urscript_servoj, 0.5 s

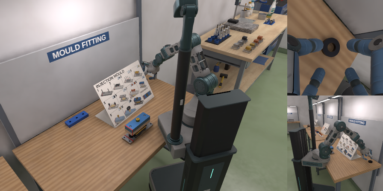R joints 46 -72 27 109 1 8 82, 656 115 933, 55 25 -80, 53 -84 10, 63, tips 0 -42 157, 41 0 157, 0 41 158, -41 0 157. Torso joints 590. Base. Camera -793 530 1819, 78 -21 -59, -26 -97 -1
servoj([0.7972, -1.2639, 0.4661, 1.8964, 0.0199, 0.1317, 1.4351])
rq_move(154)
set_thumb([0.000, -0.042, 0.157])
set_index([0.041, 0.000, 0.157])
set_middle([0.000, 0.041, 0.158])
set_ring([-0.041, 0.000, 0.157])
set_torso([0.590])
set_base([0.000, 0.000, 0.0000])

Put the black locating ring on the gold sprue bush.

servoj([0.4541, -0.8479, 0.7500, 1.3449, -0.0129, 0.8656, 1.1933])
set_thumb([0.000, -0.041, 0.157])
set_middle([0.000, 0.041, 0.157])
set_base([0.000, 0.000, 0.0001])
